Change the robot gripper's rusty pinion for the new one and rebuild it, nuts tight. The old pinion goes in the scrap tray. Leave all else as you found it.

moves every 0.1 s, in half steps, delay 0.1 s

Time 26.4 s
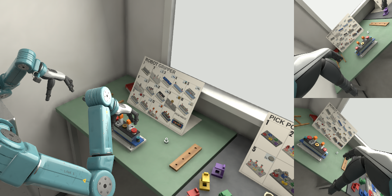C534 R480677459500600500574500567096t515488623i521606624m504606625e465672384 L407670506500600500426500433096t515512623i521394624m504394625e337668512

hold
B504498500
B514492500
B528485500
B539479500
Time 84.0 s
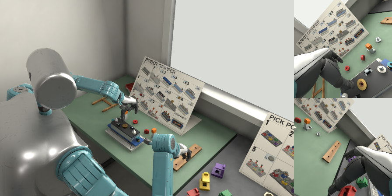C534 R536714445500600500574500567096t515488623i521606624m504606625e511711372 L482714521501600500431501428051t515498625i515408626m506456574e402676540

L480494446
L485496465
L493498483
hold
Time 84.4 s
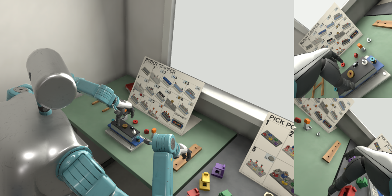C534 R536714445500600500574500567096t515488623i521606624m504606625e511711372 L479712513501600500431501428051t515499625i515408626m506457574e404677539

hold
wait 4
Li501499500m500500501
Lt500503500i502495500m500499512
Lt500508500i504491500m498487534
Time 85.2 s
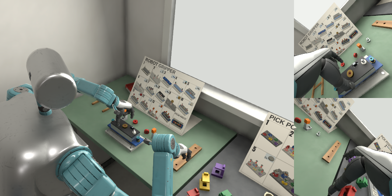C534 R536714445500600500574500567096t515488623i521606624m504606625e511711372 L479713513500600500431500428053t515499625i516406626m506457577e404677539

Lt500511499i505489499m498456547
Lt500510498i504492498m498443536
Lm500457515
Lm501476501
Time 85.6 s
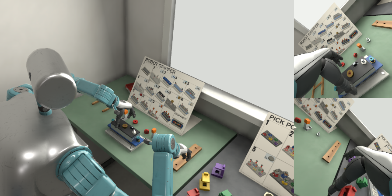C534 R536714445500600500574500567096t515488623i521606624m504606625e511711372 L479713513500600500431500428096t515511623i521396624m504404626e404677539

Lm500489499
Lm500494500
hold
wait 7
L500520498t500490502i500510502m500505500
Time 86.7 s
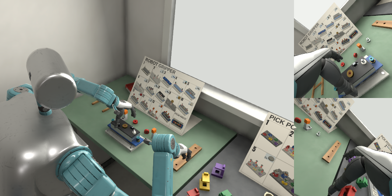C534 R536714445500600500574500567096t515488623i521606624m504606625e511711372 L479713513500600500431500428096t515512623i521395624m504394625e404677539

L500540498t500484502i500515502m500510500
L500550498i500510501m500512500e494518497
L502544500t500495500i500505500m500512500
L502526500t500497500i500503500m500505500
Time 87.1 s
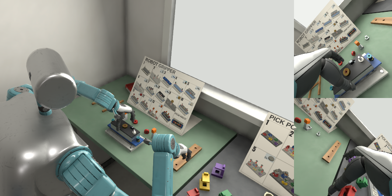C534 R536714445500600500574500567096t515488623i521606624m504606625e511711372 L479721512500600500431500428076t515497625i521408625m504405625e403680539

L500510498t500501500i501500500m500499500
Lt500495500i500503500m500500499
Lt500499500i500501500m500503500
Lt500497500i500503500m500502500
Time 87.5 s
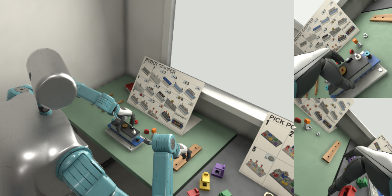C534 R536714445500600500574500567096t515488623i521606624m504606625e511711372 L479723512500600500431500428071t515495625i521410625m504408625e403681538

Lt501491500i500507500m500504500
Lt500501500i501500500m500501500
Li500498500
Lt500500499i500503500m500503500
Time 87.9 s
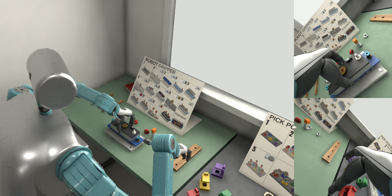C534 R536714445500600500574500567096t515488623i521606624m504606625e511711372 L479723512500600500431500428065t515492625i521413626m504411625e403681538

Lt500497500i500504500m500505500
Lt500496500i500505500m500505500
Lt500495500i500505500m500505500
Li500505500m500505500
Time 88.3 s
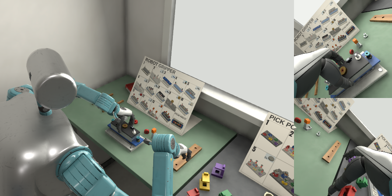C534 R536714445500600500574500567096t515488623i521606624m504606625e511711372 L479723512500600500431500428059t515491625i521417626m504416625e403681538

Lt500496500i499500500m500505500
Lt500499500i500501500m499500500
Lt500492500i500506500m500502500
Lt501484498i500511499m500504499
Lt501480497i500513498m500507499
hold
L500498500t501480497i499515498m500508499
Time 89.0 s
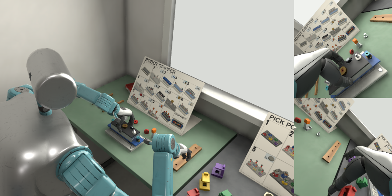C534 R536714445500600500574500567096t515488623i521606624m504606625e511711372 L479723512500600500431500428053t515487624i521419625m504419625e403681538

L500490502
L500480502
L500468502
L500458502
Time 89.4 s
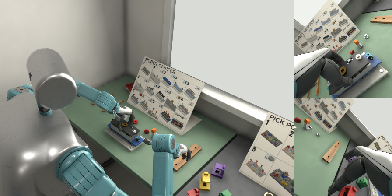C534 R536714445500600500574500567096t515488623i521606624m504606625e511711372 L479719513500600500431500428052t515487624i521420625m504419625e403679539

L502448502
L503448505
L512464514
L523488524
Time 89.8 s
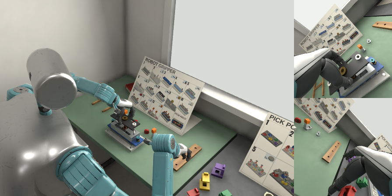C534 R536714445500600500574500567096t515488623i521606624m504606625e511711372 L480709514500600500431500428052t515487625i521420625m504419625e405675539

L533518533e504498499
L540540543e503506496
L550554554500500500500
L557564561
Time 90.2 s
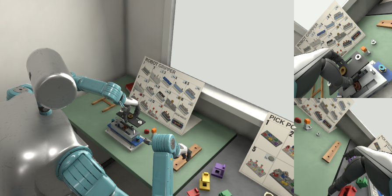C534 R536714445500600500574500567096t515488623i521606624m504606625e511711372 L489716523500600500431500428052t515487625i521420625m504419625e406676538

L554568557
L545564547
L528558531
L514550514
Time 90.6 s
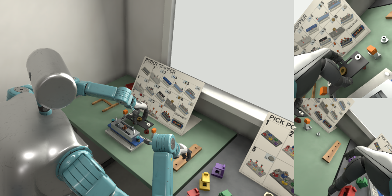C534 R536714445500600500574500567096t515488623i521606624m504606625e511711372 L498730533499600500431499428052t515487625i521420625m504419625e410681535

L505536505
L502520500
L500510498t500480497i500514498
hold
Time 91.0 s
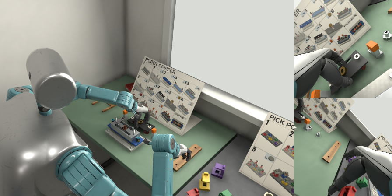C534 R536714445500600500574500567096t515488623i521606624m504606625e511711372 L499734534500600500431500428052t515487624i521420625m504419625e410683534

hold
hold
L498500498e499492504
L498490498
L500476498
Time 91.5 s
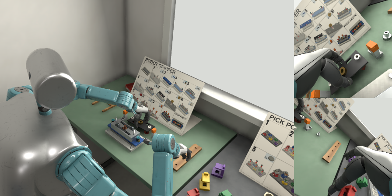C534 R536714445500600500574500567096t515488623i521606624m504606625e511711372 L499734533500600500431500428053t514487624i521420625m504419626e410682535

L500458502
L493442509
L487432518
L476436535
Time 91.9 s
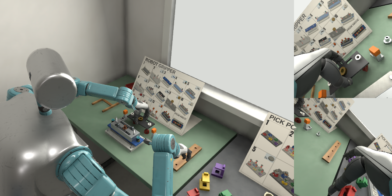C534 R536714445500600500574500567096t515488623i521606624m504606625e511711372 L498724535500600500431500428053t514487624i521420625m504419626e409677537

L464452551502500502500
L447478571504500503500e443478526
L437498581504500503500e431484526
L432510587503500505500
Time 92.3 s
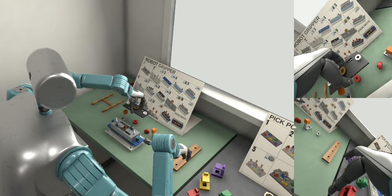C534 R536714445500600500574500567096t515488623i521606624m504606625e511711372 L489716547499600502431501428053t514487624i521420625m504419626e398673542

L434518585503500505500
L434520587505500505500
L432522589506500503500
L431522591506500503500
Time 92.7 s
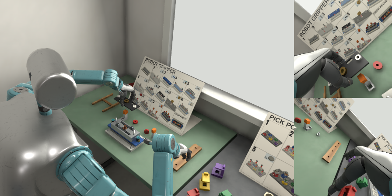C534 R536714445500600500574500567096t515488623i521606624m504606625e511711372 L475720565496600505431501428053t514487624i521420625m504419626e384673544

L433522591504500503500e451492503
L436524585504500503500t502479497m501508498e459492502
L440526576506500503500e466498499
L453534558e476506498
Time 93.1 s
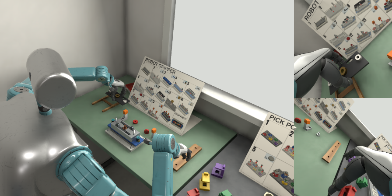C534 R536714445500600500574500567096t515488623i521606624m504606625e511711372 L461725584494600508431501428052t514487624i521420625m504419625e375672545

L467534542
L483532522
L493522507500500500500
L498512500
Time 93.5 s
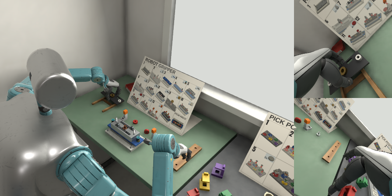C534 R536714445500600500574500567096t515488623i521606624m504606625e511711372 L454732592493599509431502428052t515487624i521420625m505419625e373674544

hold
hold
hold
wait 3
L500500500496500497500
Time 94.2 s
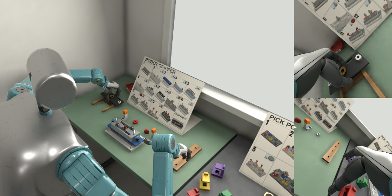C534 R536714445500600500574500567096t515488623i521606624m504606625e511711372 L454733592493599509430502428052t515487624i521420625m505419625e373674544

L500504502491498493500
L497508504491496493500
L498510502
L500508500
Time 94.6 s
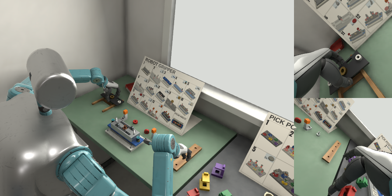C534 R536714445500600500574500567096t515488623i521606624m504606625e511711372 L454734592497600504432501427052t515487624i521420625m505419625e373675544

L500508500
L500508500t503479496
hold
hold
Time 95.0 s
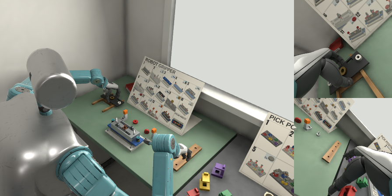C534 R536714445500600500574500567096t515488623i521606624m504606625e511711372 L454736592497600504432501427052t515487624i521420625m505420625e373676544

hold
Lt501484498i500510499m500505499
L500498500t500495500i500503500m500502500
Lt500501500i500499500m500499500
L500494500t500501500i500499500m500499500
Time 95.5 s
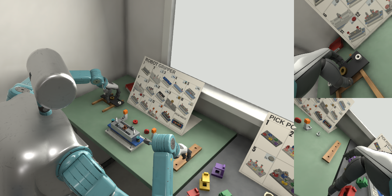C534 R536714445500600500574500567096t515488623i521606624m504606625e511711372 L454736592497600504432501427055t516489624i521419625m505419625e373676544

L500484500t500501500i500498500m500498500
L501468496t500502500i500498500m500498500
L504444486t500505500i500495500m500495500
L508424473t500507500i500492500m500492500
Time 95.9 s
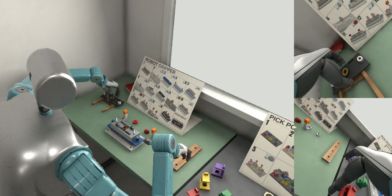C534 R536714445500600500574500567096t515488623i521606624m504606625e511711372 L455729591497600504432501427060t516492624i521416625m505416625e372673544

L514424450498500500500m500494500
L521436428t499503500e495474503
L526458411
L531476402498502500500
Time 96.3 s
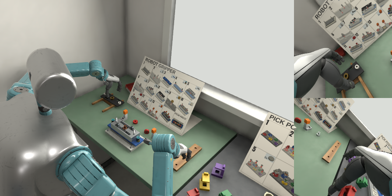C534 R536714445500600500574500567096t515488623i521606624m504606625e511711372 L459715577498600503432501427072t515497624i521410625m504410625e371668545

L534490398
L534496398498500500500
L532496398496500499500
L532494398e542504500
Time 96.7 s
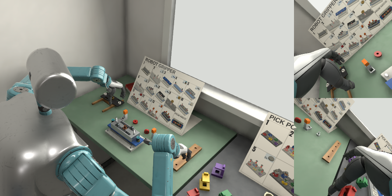C534 R536714445500600500574500567096t515488623i521606624m504606625e511711372 L466714555499600502431500427072t515497624i521410625m504410625e376671545

L532492398
L532492398498500498500
L532494400
L531496402498502500500
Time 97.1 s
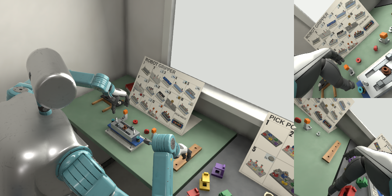C534 R536714445500600500574500567096t515488623i521606624m504606625e511711372 L472712533500600501431501427072t515497624i521410625m504410625e388672544

L533498406e573508485
L529502413498500500500e569506482
L522506437
L512506461
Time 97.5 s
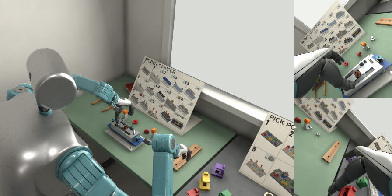C534 R536714445500600500574500567096t515488623i521606624m504606625e511711372 L478712515500600500431500427072t515497624i521410625m504410625e402674540

L505504483
hold
hold
hold
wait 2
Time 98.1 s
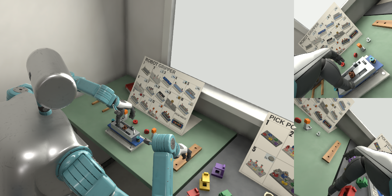C534 R536714445500600500574500567096t515488623i521606624m504606625e511711372 L479713513500600500431500428072t515497624i521410625m504410625e404675540

hold
L500516498t500494500i500505500m500506500
L499532496t500488500i500511500m500511500
L499540496t500487500i500512500m500512500
L500536498t500489500i500512500m500512500
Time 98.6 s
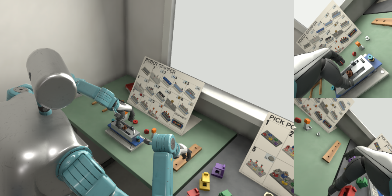C534 R536714445500600500574500567096t515488623i521606624m504606625e511711372 L479718512500600500431500428052t515487624i521419625m505420626e403678539

L500522500t500490500i500512500m500512500
Lt500491500i500511500m500505500
Lt500492500i500506500m500506500
L500500500t500499500m500503500
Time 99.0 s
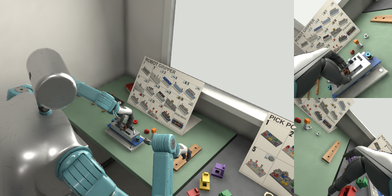C534 R536714445500600500574500567096t515488623i521606624m504606625e511711372 L479721512500600500431500428030t515476624i521432626m505430626e403679539

Lt501493499i499506499m500506499
Lt500497500i500503500m500504500
Lt500496500i500505500m500505500
Lt499497500i500504500m500505500
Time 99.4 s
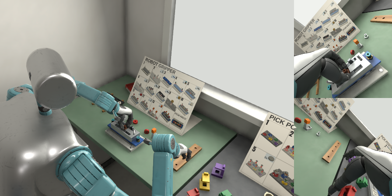C534 R536714445500600500574500567096t515488623i521606624m504606625e511711372 L479721512500600500431500428020t515472624i521436625m505436625e403679539

Lt500496500i500505500m500505500
Lt500496500i500505500m500505500
Lt500496500i500505500m500505500
Lt500496500i500505500m499505500
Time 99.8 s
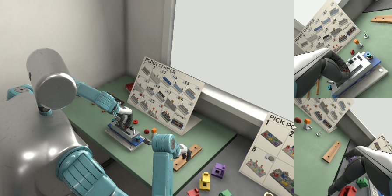C534 R536714445500600500574500567096t515488623i521606624m504606625e511711372 L479721512500600500431500428010t515467624i521443625m505442626e403679539

Lt500496500i500505500m500505500
Lt500496500i500506500m500500499
Lt500498499i500502499m500502499
Lt500494498i499504498m500504498
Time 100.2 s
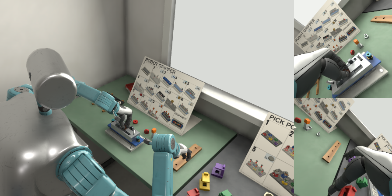C534 R536714445500600500574500567096t515488623i521606624m504606625e511711372 L479721512500600500431500428005t515465625i521446627m504444626e403679539

Li499505497
Lt501493498i500502498
Lt501492497i500501498
Lt501491497m500505498
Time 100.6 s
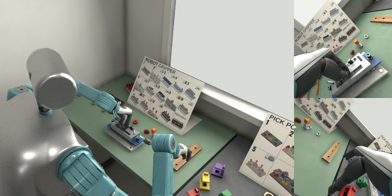C534 R536714445500600500574500567096t515488623i521606624m504606625e511711372 L479721512500600500431500428002t515464624i521450626m504444626e403679539

Lt501493498
Lt500496499i500501499m501504498
hold
hold
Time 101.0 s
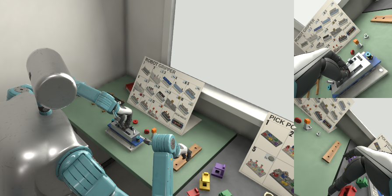C534 R536714445500600500574500567096t515488623i521606624m504606625e511711372 L479721512500600500431500428002t516463624i521448625m504444626e403679539

L500496500
L500486500
L500474500
L500460502
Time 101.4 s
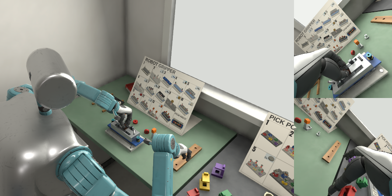C534 R536714445500600500574500567096t515488623i521606624m504606625e511711372 L479718513500600500431500427002t516463624i521448625m504444626e403678539

L499450508e503468509
L494454527
L484470552
L474492577
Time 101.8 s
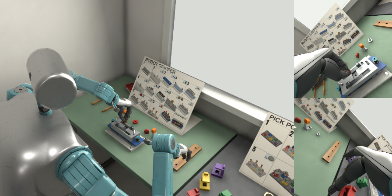C534 R536714445500600500574500567096t515488623i521606624m504606625e511711372 L477709518500600500431500428002t516463624i521448625m504444626e400673542

L470510592
L466520600
L466524604t500494498i499502499m500505498
L466522606t500493498i499503499e430490506
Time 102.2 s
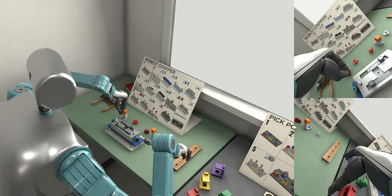C534 R536714445500600500574500567096t515488623i521606624m504606625e511711372 L470713539500600500431500428002t516463624i521448625m504444626e384672545

L470518607t500492498m500506498e441486503
L470514605
L468516604t500493498i500504499
L466518604m501506497
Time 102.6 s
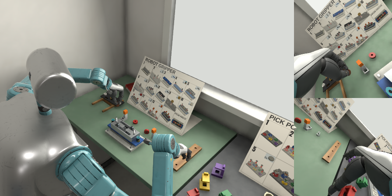C534 R536714445500600500574500567096t515488623i521606624m504606625e511711372 L464716562500600500431500428001t516463624i521448625m504444626e373670545

L466522602
L468520600
L472514593
L479510570
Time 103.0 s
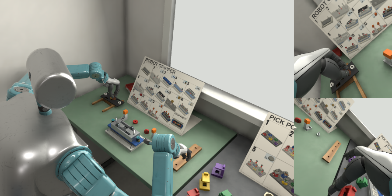C534 R536714445500600500574500567096t515488623i521606624m504606625e511711372 L457720583500600500431500428001t516463624i521449625m504445626e370671544

L487508543
L495504517
Lt499496498i500500499m500505497
L500500500
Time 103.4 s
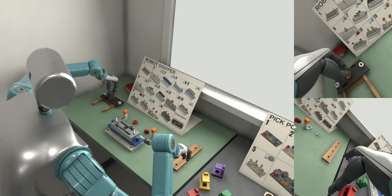C534 R536714445500600500574500567096t515488623i521606624m504606625e511711372 L455721588500600500431500428002t516463624i521449625m504445626e371671544

hold
Lt499495499m500504498
hold
B504501500
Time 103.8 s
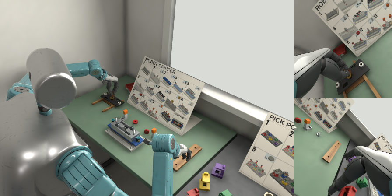C534 R536714445500600500574500567096t515488623i521606624m504606625e511711372 L455722589500600500431500428002t516464624i521448624m504445625e370671544

B515502500
B531502500
B544503500
B551504499
